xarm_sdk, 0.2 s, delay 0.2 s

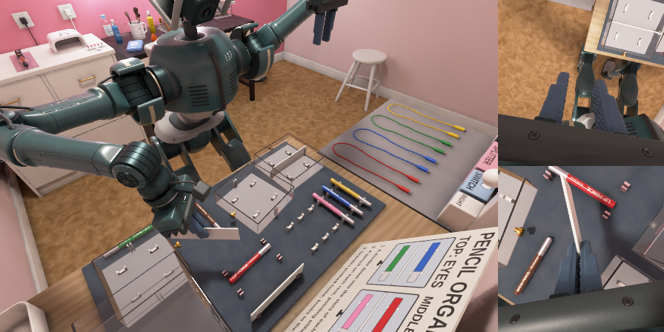R 466 -289 120, 27 26 -93, 72 -69 2, 2. L 323 235 354, 0 0 -100, 0 -100 0, 28. Base. Camera 761 -393 599, -56 45 -70, 65 76 -3
right.set_servo_cartesian([465.7, -289.3, 119.9, 178.9, -22.0, 46.6])
right.set_gripper_position(16)
left.set_servo_cartesian([322.8, 235.0, 354.4, 179.8, 0.1, 0.1])
left.set_gripper_position(220)
base.move(0.0, 0.0, 0.0)

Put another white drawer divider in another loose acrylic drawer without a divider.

right.set_servo_cartesian([419.6, -379.2, 118.2, 179.5, -22.9, 15.6])
right.set_gripper_position(0)
left.set_servo_cartesian([323.0, 235.1, 354.6, 179.8, 0.1, 0.0])
base.move(-0.2, 0.0, 0.0)
